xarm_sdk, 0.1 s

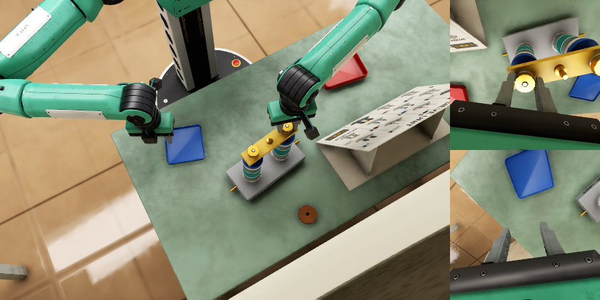R 429 -337 241, -1 0 -100, 52 85 0, 47. L 583 -22 249, 0 0 -100, -32 -95 0, 31. Base. Camera 875 -342 1155, -33 15 -93, 51 86 -5
right.set_servo_cartesian([428.9, -336.9, 240.6, -179.9, -0.5, 148.6])
right.set_gripper_position(367)
left.set_servo_cartesian([583.1, -22.0, 249.2, -180.0, 0.1, -18.4])
left.set_gripper_position(243)
base.move(0.0, 0.0, 0.0)

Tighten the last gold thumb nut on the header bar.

right.set_servo_cartesian([428.9, -337.0, 240.5, -179.9, -0.5, 148.6])
left.set_servo_cartesian([582.5, -21.6, 249.3, -180.0, 0.2, -38.9])
left.set_gripper_position(198)
base.move(-0.1, 0.0, 0.0)
